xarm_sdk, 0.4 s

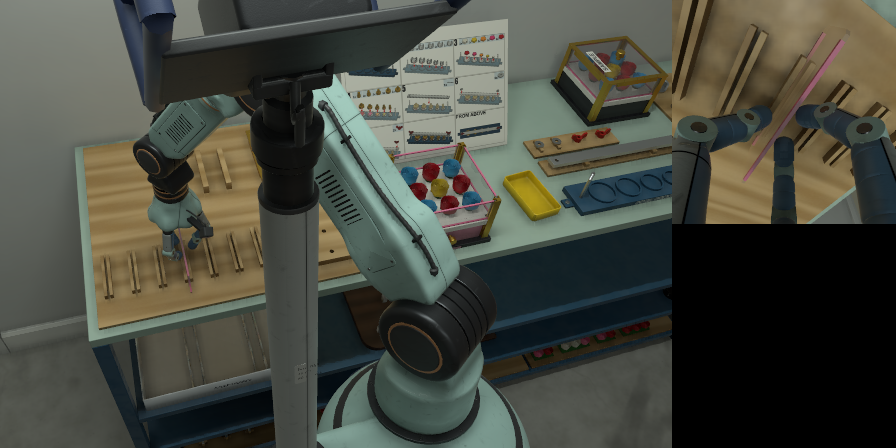R 411 290 65, 0 0 -100, 2 100 0, 23, tips 0 -20 146, 17 10 147, -17 10 146. Base. Camera -389 317 1030, 60 -26 -75, -32 -94 7
arm.set_servo_cartesian([411.2, 290.0, 65.2, 179.9, 0.2, 179.0])
arm.set_gripper_position(138)
arm.move_thumb(0.0, -19.7, 146.4)
arm.move_index(17.0, 9.7, 146.6)
arm.move_middle(-16.9, 9.7, 146.5)
base.move(0.0, 0.0, 0.0)

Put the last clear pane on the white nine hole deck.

arm.set_servo_cartesian([411.4, 290.2, 58.3, 179.9, 0.3, 179.0])
arm.set_gripper_position(133)
arm.move_thumb(0.0, -19.3, 146.4)
arm.move_index(16.5, 9.2, 146.6)
arm.move_middle(-16.4, 10.1, 146.5)
base.move(0.0, -0.1, 0.0)
